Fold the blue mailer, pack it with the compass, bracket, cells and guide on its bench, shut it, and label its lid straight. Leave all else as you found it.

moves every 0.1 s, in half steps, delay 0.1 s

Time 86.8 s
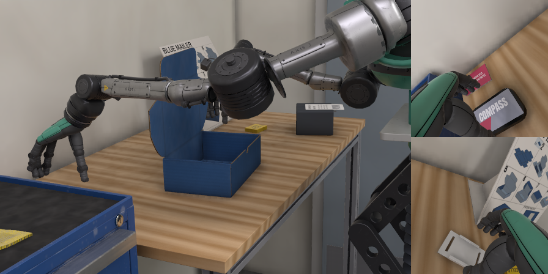C515 R506603684498600499450499587073t515503625i521590626m504591626r487591622l473591609e599575638 L420601561496600496591502458093t515507625i521400626m504400625r488399621l472399604e514547506

L499536497
L498568496
L499564497500502500500
L500538500
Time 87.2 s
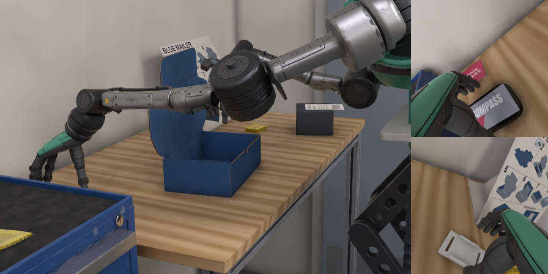C515 R506603684498600499450499587073t515503625i521590626m504591626r487591622l473591609e599575638 L420612560496600496591501458093t515507625i521400626m504400625r488399621l472399604e515549510

L503528499
L502524501
L500516500
hold
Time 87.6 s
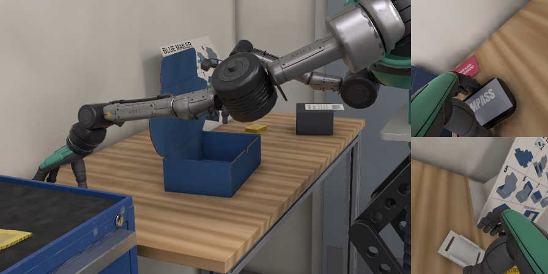C515 R506603684498600499450499587073t515503625i521590626m504591626r487591622l473591609e599575638 L420616560496600496591502458093t515507625i521400626m504400625r488399621l472399604e516550512

hold
hold
Lt500498500i500502500m500503500r500503500
Lt500493500i500508500m500508500r500509500l500505502
Lt500489500i500511500m500512500r500513500l500508504
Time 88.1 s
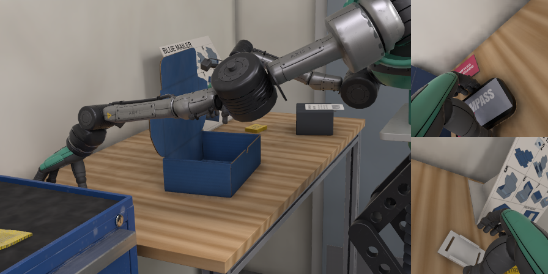C515 R506603684498600499450499587073t515503625i521590626m504591626r487591622l473591609e599575638 L420617560496600496591502458089t515505625i521401626m504402625r488401621l472400604e516550513

Lt500490500i500510500m500512500r500512500
Lt500490500i500510500m500506500r500505500l500507503
Lt500498500i500499500m500499500r500501500l500506502
Lt500492501i499500500m500500499r500501500
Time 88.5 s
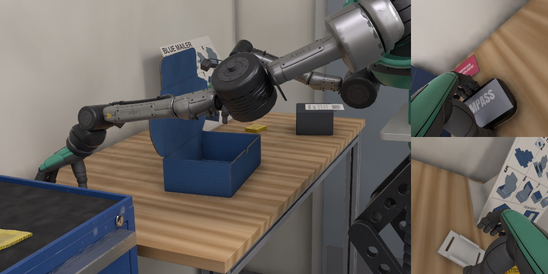C515 R506603684498600499450499587073t515503625i521590626m504591626r487591622l473591609e599575638 L420617560496600496591502458072t515498624i521412626m504411625r487412621l472409609e516550513

Lt500486500i500503500m500502499
Lt500485500i500506500m500504500
Lt499486500i500507500m500505500l500501500
Li500508500m500506500r500503500
hold
Lt499486500
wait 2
L508472495500502500500
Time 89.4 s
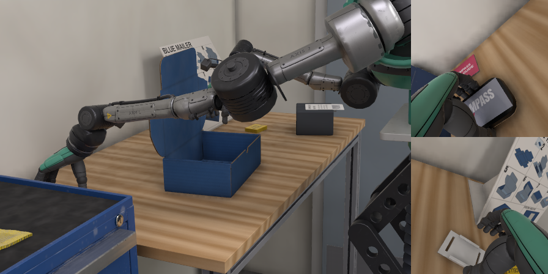C515 R506603684498600499450499587073t515503625i521590626m504591626r487591622l473591609e599575638 L420617560496600496591502458071t515496625i521411625m504411625r487411621l472413610e516550513

L518446490500508500500
L540432478502518501500
R501498498 L567430469500526500500e511498377
L585432459500532500500
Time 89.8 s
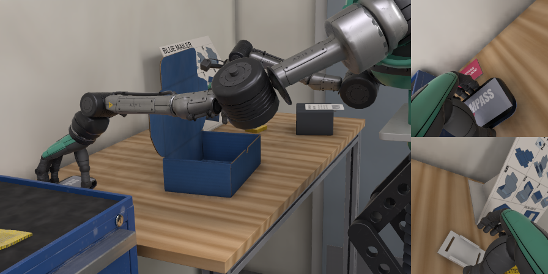C515 R506603684498600499450500587073t515503625i521590626m504591626r487591622l473591609e599575638 L424608559495600496588502452071t515496625i521411625m504411625r487411621l472413610e517551501

L595436458501538498500
L599446459500542496500
L605452460500544496500
L610464465499546497500
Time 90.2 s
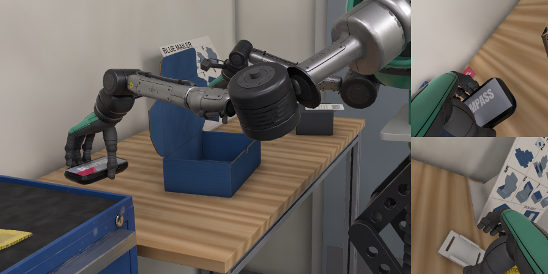C515 R506603683498600499450499587073t515503625i521590626m504591626r487591622l473591609e599575638 L446594550494600497569502428071t515496625i521411625m504411625r487411621l472413610e525546470

L615474471501550498500t498486500r501503500
L617484486501554498500
L618492504499556497500
L611500530499558497500
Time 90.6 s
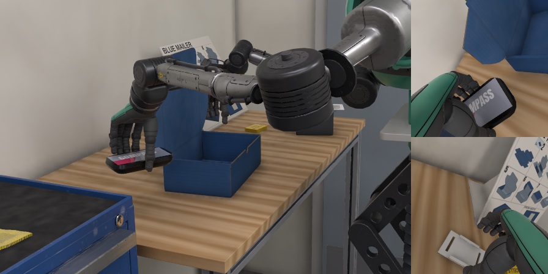C515 R506603683498600499450499587073t515503625i521590626m504591626r487591622l473591609e599575638 L470590546493600500539502408071t514497625i521411625m504411625r488411621l472413610e533538456

L601506554500558496500e494510510
L586506578500554496500
L571502594501550498500
L556498606500544500500
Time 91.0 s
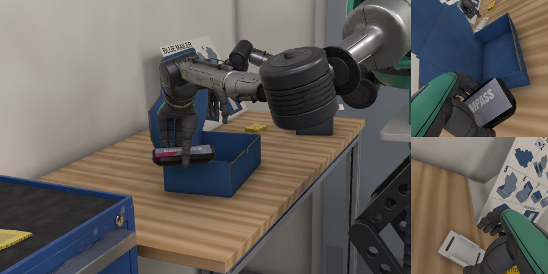C515 R506603683498600499450499587073t515503625i521590626m504591626r487591622l473591609e599575638 L490591559495600502499502400071t514497625i521411625m504411625r488411621l472413610e529544463

L541494611500536500500
L534490616501532498500
L525488615501530498500
L516490579502520501500
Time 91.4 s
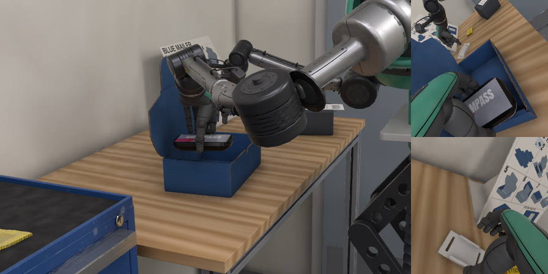C515 R506603683498600500450499587073t515503625i521590626m504591626r487591622l473591609e599575638 L497591580495600503475501403071t514497625i521411625m504411625r488411621l472413610e522552479

L507494530
hold
hold
L501498498t500486500r500503500
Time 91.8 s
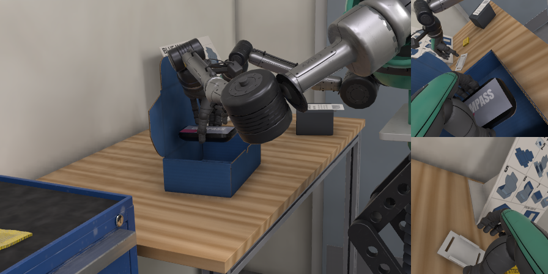C515 R506603684498600499450499587073t515503625i521590626m504591626r487591622l473591609e599575638 L499590590495600503467502406071t514497625i521411625m504411625r488411621l472413610e520553490

hold
hold
hold
L500498500
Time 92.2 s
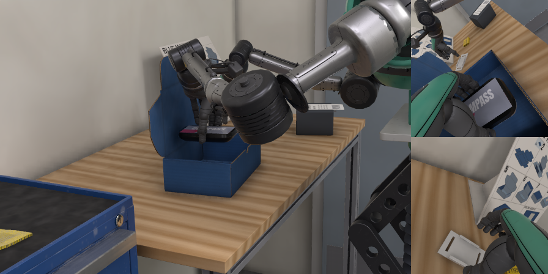C515 R506603684498600499450499587073t515503625i521590626m504591626r487591622l473591609e599575638 L499590590495600504467502406071t515497625i521411625m504411625r488411621l472413610e520553490

hold
hold
hold
L500534500
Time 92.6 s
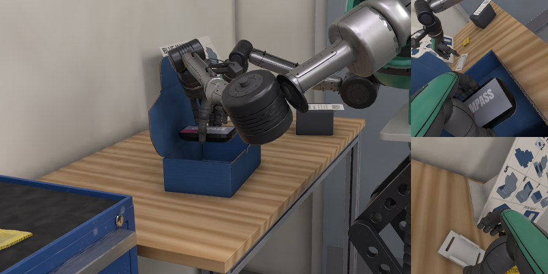C515 R506603683498600499450499587073t515503625i521590626m504591626r487591622l473591609e599575638 L499590590495600504467502406071t515497625i521411625m504411625r488411621l472413610e520553490

L498568499e510516499
L499586497
L498580499500500500500
L503570499
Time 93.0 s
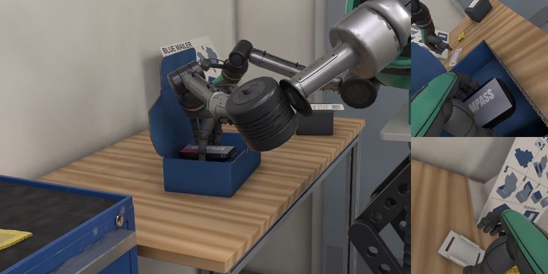C515 R506603684498600499450499587073t515503625i521590626m504591626r487591622l473591609e599575638 L499606590496600503467502406071t515497625i521411625m504411625r488411621l472413610e522558490

L502550501
L500536500
L501526498
L503514499
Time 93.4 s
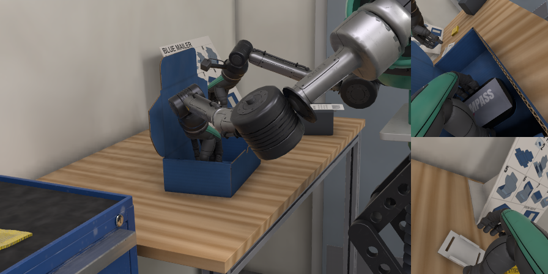C515 R506603684498600499450499587073t515503625i521590626m504591626r487591622l473591609e599575638 L499615590496600503467502406071t515497625i521411625m504411625r488411621l472413610e524561491

hold
L500498500
Lt501485500
hold
hold
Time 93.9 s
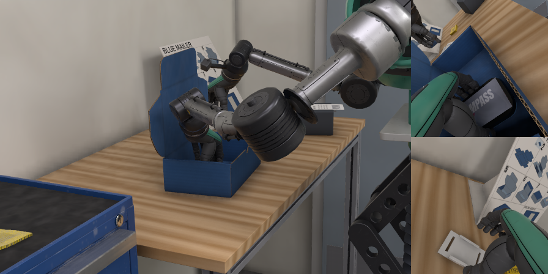C515 R506603684498600499450499587073t515503625i521590626m504591626r487591622l473591609e599575638 L499616590496600503467502406071t515497625i521411625m504411625r488411621l472413610e524561491

L499496497
hold
hold
hold
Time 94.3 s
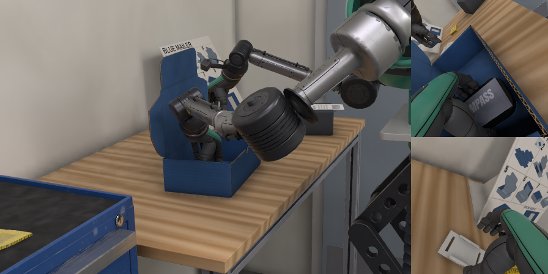C515 R506603684498600499450499587073t515503625i521590626m504591626r487591622l473591609e599575638 L499616590496600503467502406071t516497625i521411625m504411625r488412621l472413610e524561491

Lt500493500i500503500m500502500r500501500
Lt499500500i500501500m500501500r500501500
Lt500501500i500499500m500499500r500499500l500499500
Lt500501500i500498500m500498500r500498500l500498500
Lt500501500i500497500m500497500r500497500l500497500
Lt500502500i500497500m500497500r500496500l500497499
Lt500507500i500492500m500492500r500491500l500492497
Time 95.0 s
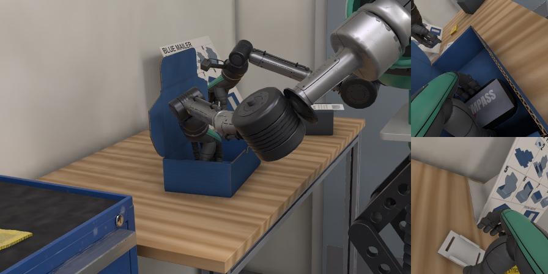C515 R506603684498600499450499587073t515503625i521590626m504591626r487591622l473591609e599575638 L499616590496600504467502406077t515500624i521408625m504408625r488409621l472411609e524561491

Lt500506500l500490496
Lt500503500i500496500
Lm500499500
hold
